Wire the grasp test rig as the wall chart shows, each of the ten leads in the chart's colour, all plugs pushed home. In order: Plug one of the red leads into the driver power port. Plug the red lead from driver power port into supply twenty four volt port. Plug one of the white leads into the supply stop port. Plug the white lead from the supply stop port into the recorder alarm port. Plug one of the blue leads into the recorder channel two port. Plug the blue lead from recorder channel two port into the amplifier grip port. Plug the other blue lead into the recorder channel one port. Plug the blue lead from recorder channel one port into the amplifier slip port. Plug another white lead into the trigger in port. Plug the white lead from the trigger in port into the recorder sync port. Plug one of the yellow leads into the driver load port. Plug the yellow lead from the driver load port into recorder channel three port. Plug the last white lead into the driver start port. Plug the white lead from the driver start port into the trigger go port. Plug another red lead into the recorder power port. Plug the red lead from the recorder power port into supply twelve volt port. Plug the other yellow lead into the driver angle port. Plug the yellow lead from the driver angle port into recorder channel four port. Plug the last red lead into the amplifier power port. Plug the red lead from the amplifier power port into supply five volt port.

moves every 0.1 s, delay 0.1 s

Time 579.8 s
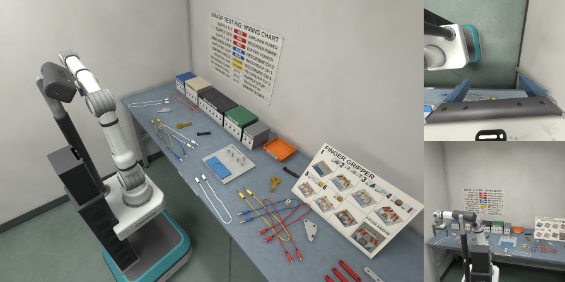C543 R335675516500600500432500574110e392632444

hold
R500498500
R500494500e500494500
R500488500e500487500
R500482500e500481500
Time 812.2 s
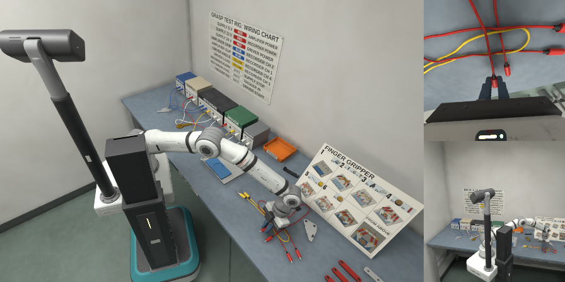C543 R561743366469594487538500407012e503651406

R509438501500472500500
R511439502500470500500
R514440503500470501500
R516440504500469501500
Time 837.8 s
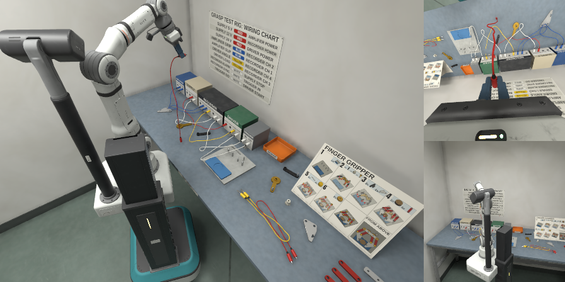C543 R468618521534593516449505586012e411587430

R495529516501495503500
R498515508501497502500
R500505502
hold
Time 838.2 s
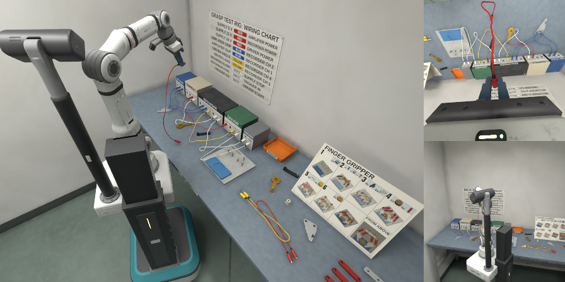C543 R466629527530594518444502583012e411587431

hold
hold
hold
hold
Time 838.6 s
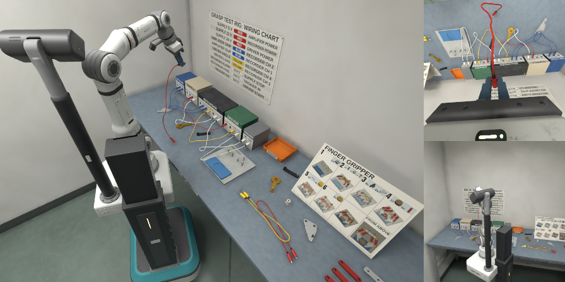C543 R466629527530594519444502583012e411587431

R498514509500499501500
R497529519500497502500
R498540528
R498546533
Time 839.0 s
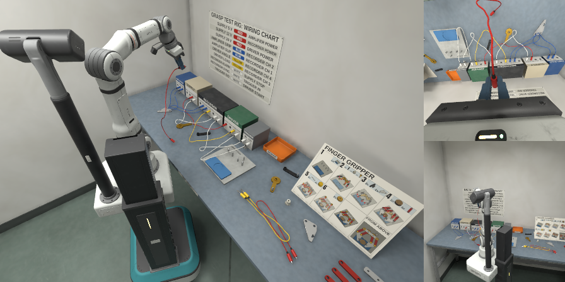C543 R466638532528594519442501581012e413587434

R498549536
R498550537
R498550537
R498550537
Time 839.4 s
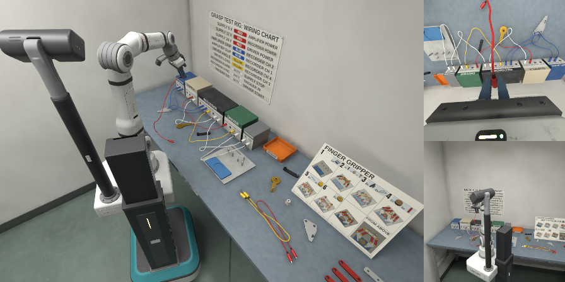C543 R465657546528594519442501581012e418587448

R498550537
R498550537501499500500
R498550537
R498550538
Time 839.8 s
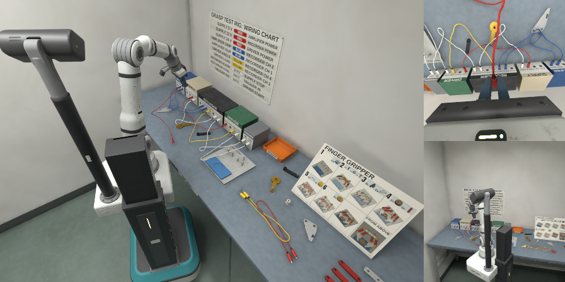C543 R464679562528594519442501581012e423590468

R498550538501500500500
R499549538
R501550536
R504551535
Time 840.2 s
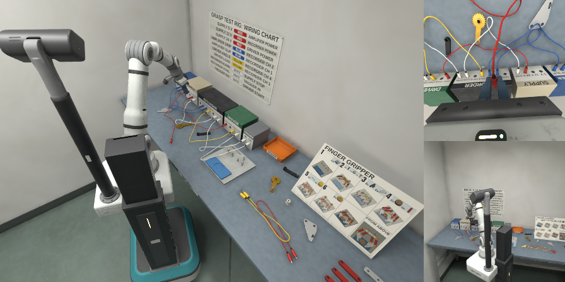C543 R464704581528594519442501581012e427599489

R508551534
R512551533
R516549529
R519545524
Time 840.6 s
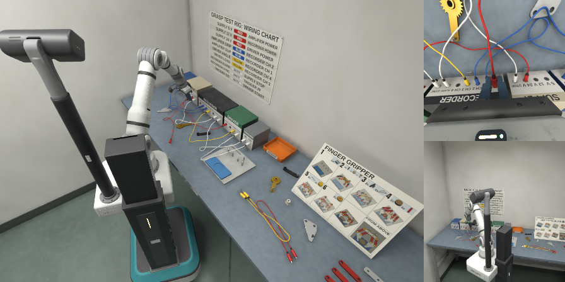C543 R468727595528594519442501581012e432614509

R519535518
R516525513
R509513507
R503504502
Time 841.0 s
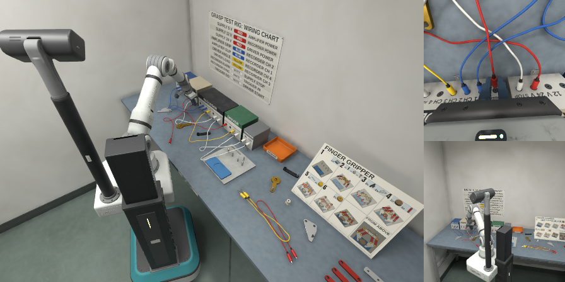C543 R475740602528594519441501581012e437628519

hold
hold
hold
R505502502502500498500
R509503505503501496500
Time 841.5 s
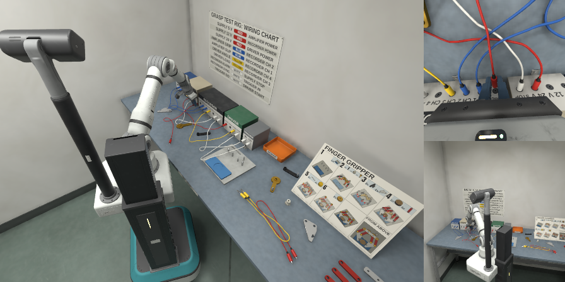C543 R475741602528594520441500581012e438629520

R508502505
R505500504501500499500
R505499504
R506499504
